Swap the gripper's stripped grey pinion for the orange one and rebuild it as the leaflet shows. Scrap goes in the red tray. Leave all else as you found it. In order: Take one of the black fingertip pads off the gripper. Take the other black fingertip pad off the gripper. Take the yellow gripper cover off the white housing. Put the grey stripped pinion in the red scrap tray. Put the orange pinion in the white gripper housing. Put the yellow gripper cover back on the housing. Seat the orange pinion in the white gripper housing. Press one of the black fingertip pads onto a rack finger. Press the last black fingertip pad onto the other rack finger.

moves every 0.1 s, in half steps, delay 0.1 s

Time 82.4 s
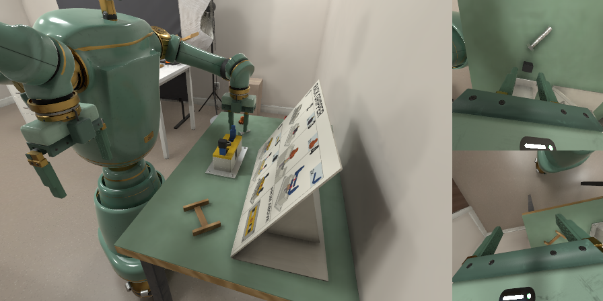C533 R431574341500600500528500596110e365489333 L510601441500600500596500471041e503565510

L496426502
L494432488
L490442467
L483464446e506472445
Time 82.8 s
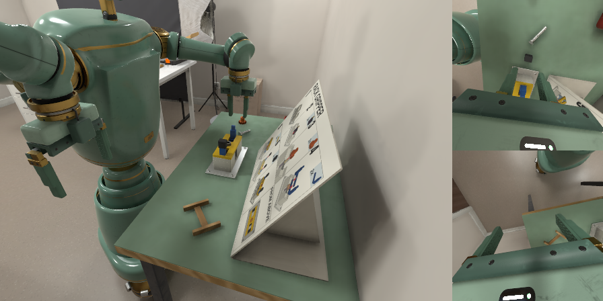C533 R431574341500600500528500596110e365489333 L509586439500600500596500471041e507552508

L480484430e500490430
L477496424e496498426
L474500423
L475498425
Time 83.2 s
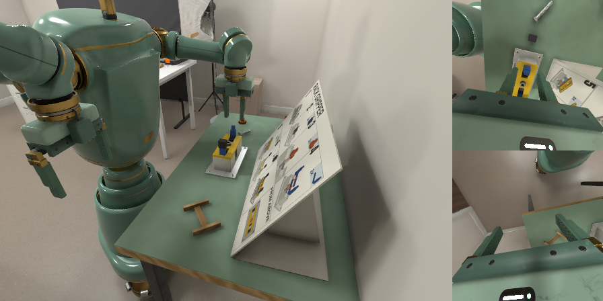C533 R432574341500600500528500596110e365489333 L505583424500600501596500471041e508548495

L478496426
L478498426
L478500430497500499500e478506435
L479500437e475508438
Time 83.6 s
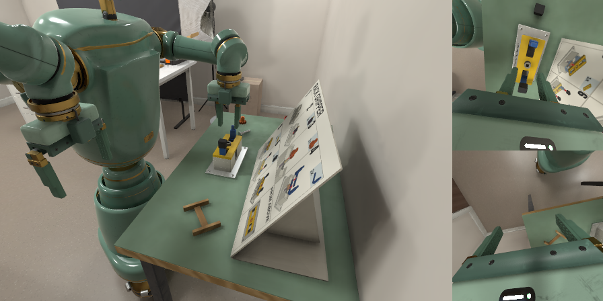C533 R431574341500600500528500596110e365489333 L501582409500600501596500471041e505546479

L482504442
L486514455
L492526471
L495532487
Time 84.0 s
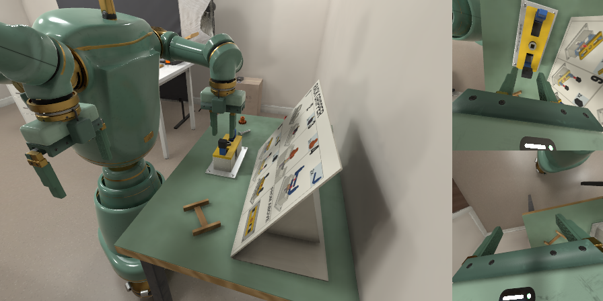C533 R431574341500600500528500596110e365489332 L497584398500600500596500471041e500547467

L498530496
L500524500
L499516498
L499508498
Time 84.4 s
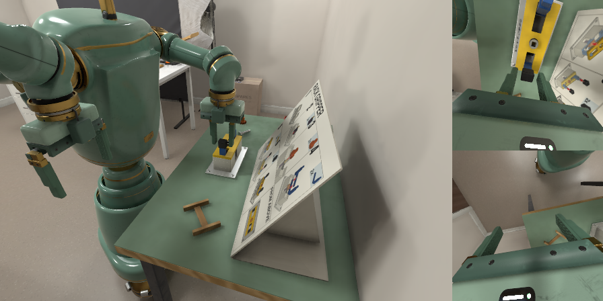C533 R431574341500600500528500596110e365489332 L497590396500600500596500471041e498552466

hold
hold
L499498503500500500460
hold
L500500500
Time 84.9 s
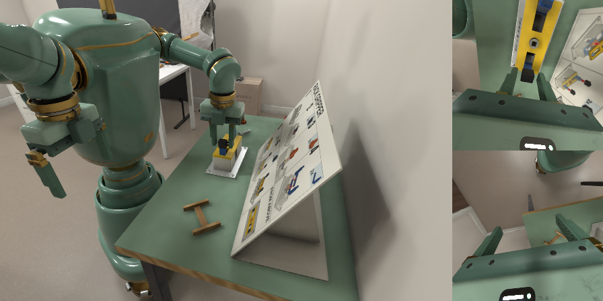C533 R431574341500600500528500596110e365489332 L497591396500600500596500471035e498553466

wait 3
L500498500
L501496502
L501490502
L500486500
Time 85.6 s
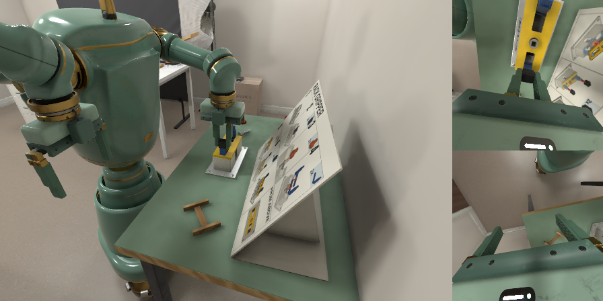C533 R431574341500600500528500596110e365489332 L497591396500600500596500471024e498552466

L500484500
L500486500
L500486500
L500484500
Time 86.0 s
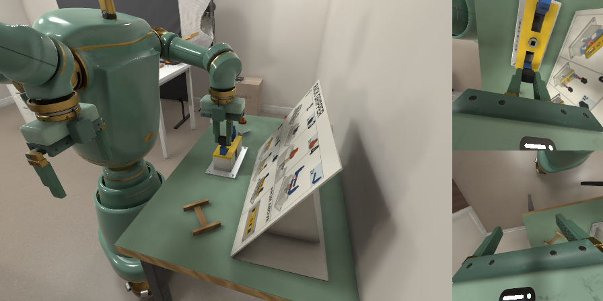C533 R431574341500600500528500596110e365489332 L497588396500600500596500471024e499550466

L498484501
L499486503
L499490503
L498492501
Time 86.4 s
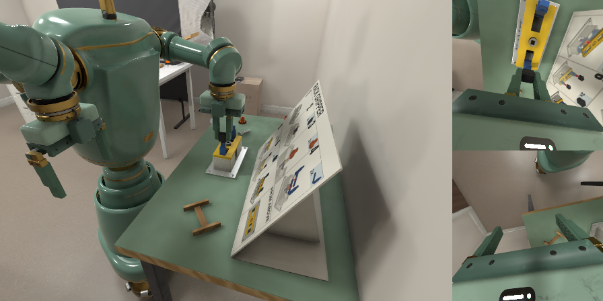C533 R431574341500600500528500596110e365489332 L497585396500600500596500471024e499548466

hold
hold
hold
L494500501
L487500502e500508500
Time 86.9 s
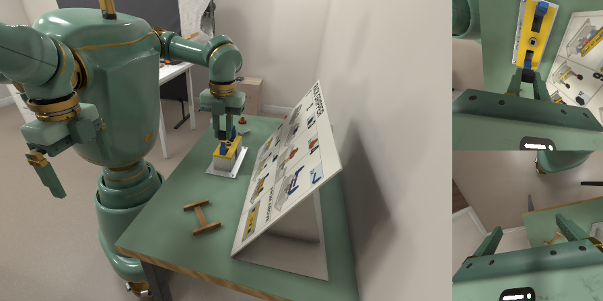C533 R431574341500600500528500596110e365489332 L497584396500600500596500471024e499547466

L476500506
L464498509
L453496513
L441498517
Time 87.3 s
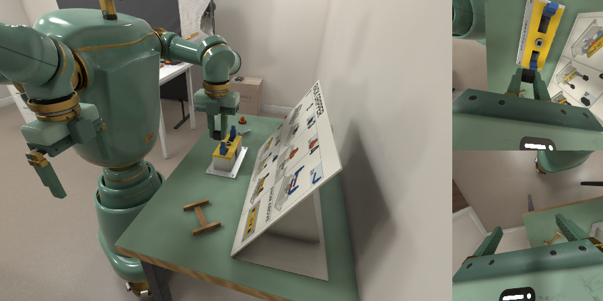C533 R432574341500600500528500596110e365489333 L492584397500600500596500471024e500547466

L436506519
L438516520e500510504
L450536517e496530502
L464554509e492544502
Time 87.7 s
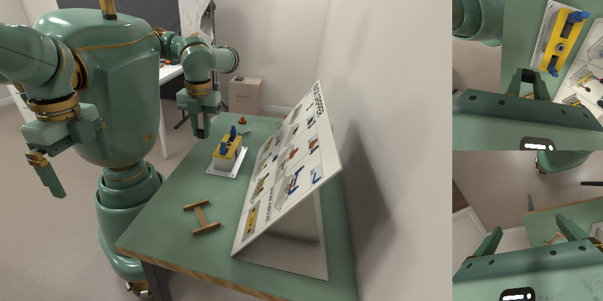C533 R431574341500600500528500596110e365489333 L480586401501600499596499471024e500547468

L479568504e487556502
L491572500e484564504
L496570500
L497564499
